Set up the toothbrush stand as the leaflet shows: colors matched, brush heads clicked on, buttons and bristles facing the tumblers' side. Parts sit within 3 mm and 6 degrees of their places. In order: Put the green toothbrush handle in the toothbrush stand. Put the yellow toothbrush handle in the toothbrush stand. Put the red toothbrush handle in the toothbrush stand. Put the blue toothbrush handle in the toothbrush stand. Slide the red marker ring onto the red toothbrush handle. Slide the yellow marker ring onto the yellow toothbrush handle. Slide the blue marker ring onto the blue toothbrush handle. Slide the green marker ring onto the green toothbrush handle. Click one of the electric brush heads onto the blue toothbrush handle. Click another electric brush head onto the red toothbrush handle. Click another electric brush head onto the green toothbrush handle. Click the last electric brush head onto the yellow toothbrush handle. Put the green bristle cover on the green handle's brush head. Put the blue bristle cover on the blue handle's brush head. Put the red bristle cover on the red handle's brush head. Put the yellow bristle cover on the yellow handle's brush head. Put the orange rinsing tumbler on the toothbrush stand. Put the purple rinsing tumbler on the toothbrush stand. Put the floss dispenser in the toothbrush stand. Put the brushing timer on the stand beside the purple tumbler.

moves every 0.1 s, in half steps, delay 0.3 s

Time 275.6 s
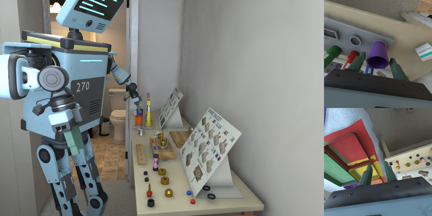C513 R446572400526597501496500600033e355517386 L463614698534594505484500599069e397507667

L491464537499474504500
L485474547497468505500
L485484547497464505500
L484490543497464505500
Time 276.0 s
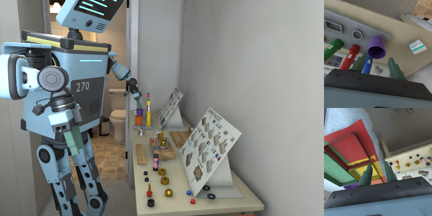C513 R446572400526597501496500600033e355517386 L462603701531595508475500597060e396500666

L485498545497464505500
L483502547497462505500
L483508547497462505500
L483512547495462506500
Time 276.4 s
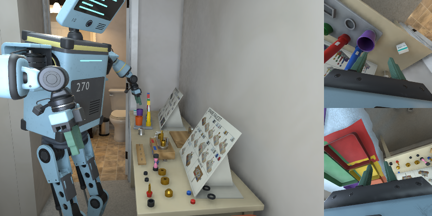C513 R446572400526597501496500600033e355517386 L459600711525596514451500587060e400498667

L483516547495462506500
L483520545497464503500
L485526545497464503500
L484532543495462504500
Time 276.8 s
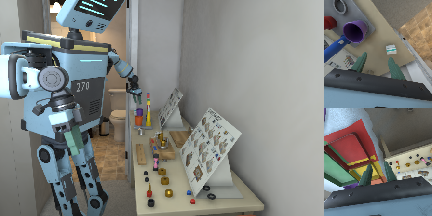C513 R446572400526597501496500600033e355517386 L456601720518597517431500572060e404500668

L487532533495464504500
L491530526497468503500
L493532517499478503500
L495532512
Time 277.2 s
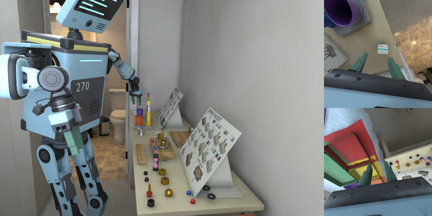C513 R446572400526597501496500600033e355517386 L452607730510598517413500550060e412507670

L498520507
L499508504
hold
hold
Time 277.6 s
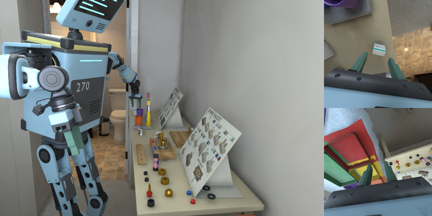C513 R446572400526597501496500600033e355517386 L451614734506598516406500535060e418514670

hold
L498514501
L497530499500502500500
L498536501e502534499
